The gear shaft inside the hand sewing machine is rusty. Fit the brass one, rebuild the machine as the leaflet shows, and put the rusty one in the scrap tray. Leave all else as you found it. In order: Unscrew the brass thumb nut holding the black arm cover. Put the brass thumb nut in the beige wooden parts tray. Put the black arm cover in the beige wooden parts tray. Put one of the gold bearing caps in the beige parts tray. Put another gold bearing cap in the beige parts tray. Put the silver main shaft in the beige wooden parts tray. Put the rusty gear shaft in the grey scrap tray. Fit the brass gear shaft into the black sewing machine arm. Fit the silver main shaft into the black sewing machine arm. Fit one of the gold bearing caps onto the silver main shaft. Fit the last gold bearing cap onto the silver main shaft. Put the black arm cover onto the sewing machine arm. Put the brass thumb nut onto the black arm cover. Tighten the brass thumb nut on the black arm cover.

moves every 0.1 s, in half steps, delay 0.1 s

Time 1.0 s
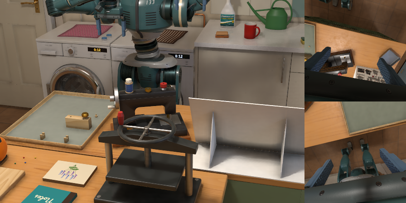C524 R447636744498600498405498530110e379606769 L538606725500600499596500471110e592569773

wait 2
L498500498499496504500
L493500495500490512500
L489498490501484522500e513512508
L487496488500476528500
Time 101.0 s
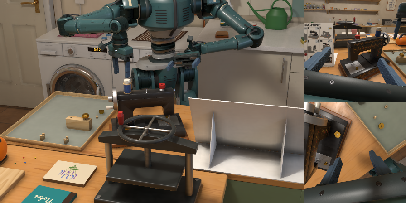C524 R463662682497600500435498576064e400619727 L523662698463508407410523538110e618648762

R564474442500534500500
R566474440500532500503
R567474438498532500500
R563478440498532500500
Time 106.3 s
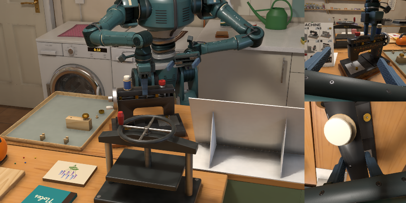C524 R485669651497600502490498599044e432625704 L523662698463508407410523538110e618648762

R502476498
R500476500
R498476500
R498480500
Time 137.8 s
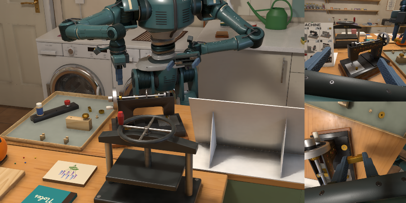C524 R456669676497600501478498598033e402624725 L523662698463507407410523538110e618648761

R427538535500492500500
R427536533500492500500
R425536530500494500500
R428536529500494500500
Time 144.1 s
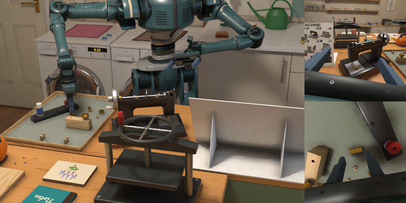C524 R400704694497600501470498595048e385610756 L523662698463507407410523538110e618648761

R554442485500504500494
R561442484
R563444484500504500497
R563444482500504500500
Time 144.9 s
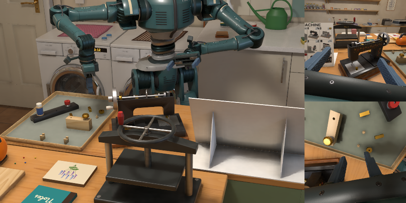C524 R426679687497600501475498597042e386613751 L523662698463507407410523538110e618648761

R563444480500504500495
R564454472500504500500
R565466464500506500495e533522436
R566474458500506500500
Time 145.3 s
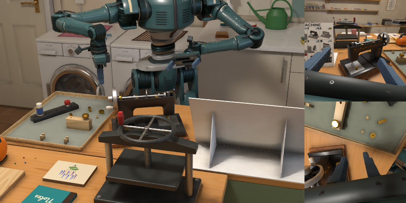C524 R439668682497600501478498598035e390618742 L523662698463507407410523538110e618649761

R568476457500508500497
R568480457500508500500
R568482457500508500497
R568482459500508500500
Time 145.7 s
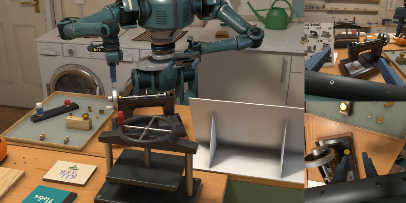C524 R454663673497600502484498599029e400623727 L523662698463508407410523538110e618648762

R568482459498506500500e558502443
R562486456498506500500
R551490454500506500496
R529500451
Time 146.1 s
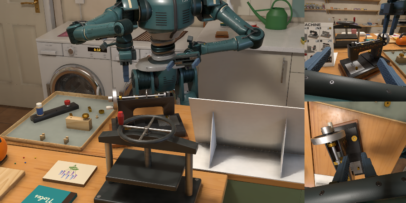C524 R468660664497600502489498599025e413624714 L523662698463507407410523538110e618649761

R509510449
R500514454
R501512460498500500497
R502510470498500500507
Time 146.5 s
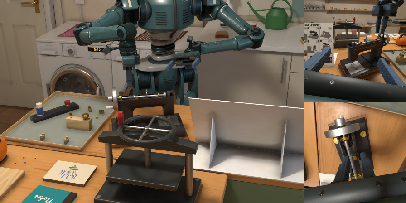C524 R470662653497600502490497599022e421625709 L523662698463507407410523538110e618649761

R501506480
R499504490
hold
hold
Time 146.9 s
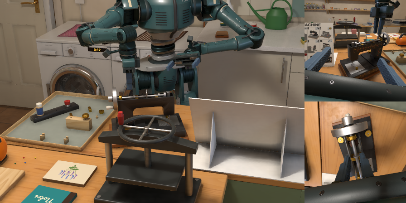C524 R470663650497600502490498599022e424625707 L523662698463508407410523538110e618649761

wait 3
R500504500500500500497
R502510500500500500494
R500512500
R500512500500500500491
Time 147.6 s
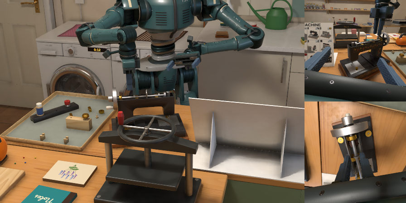C524 R470664650497600501490498599022e424625707 L523662698463507407410523538110e618649761

R500512500
R500512500
R500514500500500500492
R502514498
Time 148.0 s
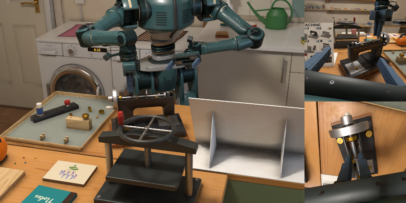C524 R470667650497600502490498599013e424626707 L523662698463507407410523538110e618649761

R502514498
R502514500
R500514500
R498512498
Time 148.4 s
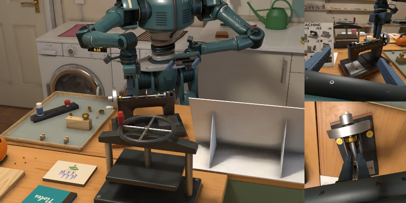C524 R471670650497600502490498599012e424627708 L523662698463507407410523538110e618649761

hold
R500502500
hold
hold
R500502500
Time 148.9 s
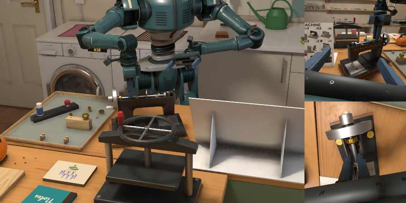C524 R471671649497600502490498599012e424628708 L523662698463507407410523538110e618649761

R500506500
R500508502
R500508502
R500506500
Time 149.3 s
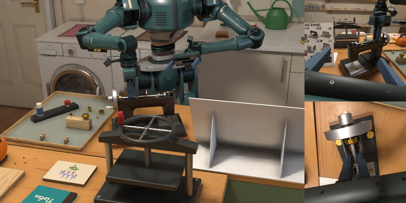C524 R471672649497600502490498599012e424628708 L523662698463507407410523538110e618649761

R500506500
R500506500
R500506500
R498504500
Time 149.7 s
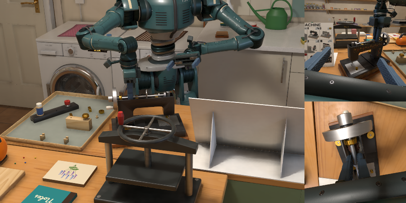C524 R471674650497600502490498599012e424629708 L523662698463507407410523538110e618649761

hold
R498502500
hold
hold
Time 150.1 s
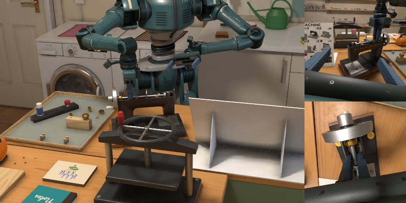C524 R470675650497600502490498599012e424629708 L523662698463507407410523538110e618649761

hold
R500500500500500500488
hold
hold
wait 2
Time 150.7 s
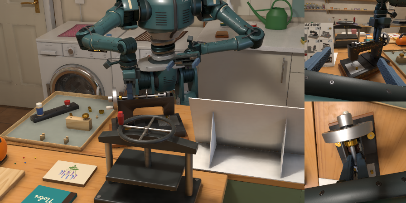C524 R470675650497600502490498599009e423629708 L523662698463508407410523538110e618649761

hold
R500498500
R500496500
R500494500
R500490500
R500488502
R502490502
hold
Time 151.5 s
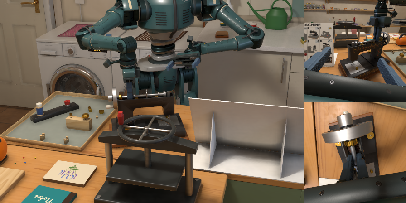C524 R470673650497600502490498599009e423629708 L523662698463508407410523538110e618649761

hold
R500492500
hold
hold
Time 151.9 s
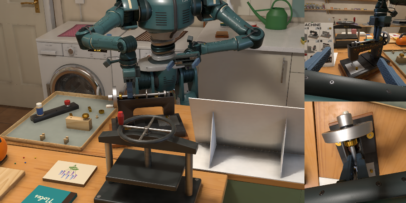C524 R470673650498600502490498599009e423629708 L523662698463508407410523538110e618649761

R500492500
R500486498
R502482500
R502482500
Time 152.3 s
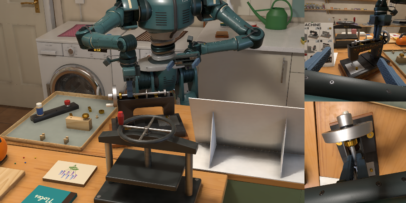C524 R470671649498600502490498599009e424628708 L523662698463508407410523538110e618649761

R500484500
R500486500
R500490502
hold
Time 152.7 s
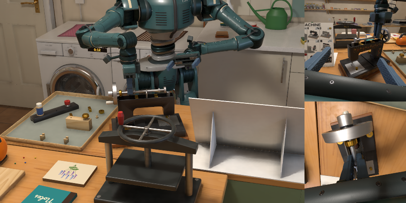C524 R470669649498600502490498599009e424627708 L523662698463508407410523538110e618649761

hold
R500496500
hold
R500488500
R500480500
R500472500
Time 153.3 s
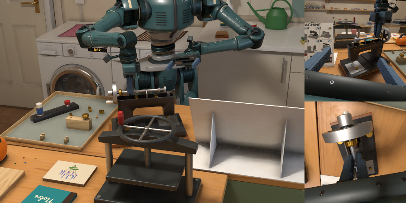C524 R470668650497600502490498599009e424627708 L523662698463508407410523538110e618649761

R500468500
R502464502
R500464502
R478474499500502500500
